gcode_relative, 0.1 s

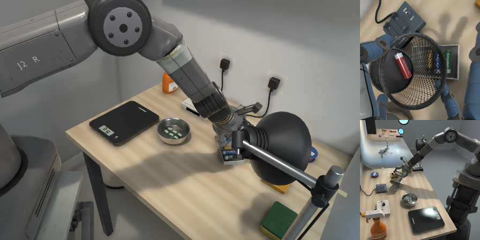R 266 -553 880, 41 -54 -74, -51 54 -67, 71, tips 0 -46 123, 84 0 118, 0 38 122, -76 0 121. Camera -284 -302 1357, 78 -11 -62, -9 -99 7

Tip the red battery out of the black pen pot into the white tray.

G91 G1 X10.0 Y-1.2 Z-5.2 A-0.1 B-3.8 C-0.1 S56.3
